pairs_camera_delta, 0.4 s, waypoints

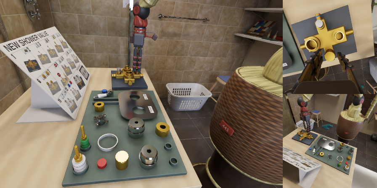R -24 -160 817, -8 86 51, 6 -51 86, 50. Camera 372, 8 -86 -51

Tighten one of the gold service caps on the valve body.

position x=+0 y=+0 z=+0 grip=-40
